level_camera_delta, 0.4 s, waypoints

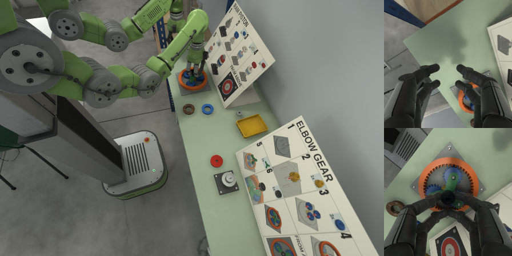R 24 652 659, 0 100 0, 46 0 89, 22, tips 18 -18 146, 18 20 147, -18 6 143, -18 -6 143. L -66 631 827, 0 100 0, 96 0 -28, 32, tips 18 24 147, 18 -24 147, -18 -24 147, -18 23 147. Base. Camera 727, 1 88 47, 100 -1 0

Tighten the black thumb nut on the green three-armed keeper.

R500498496500527500485t500516494i497477491m500489495r500510495 L500500499500499501501t500501500i500500500m500500500r500500500 B500500500
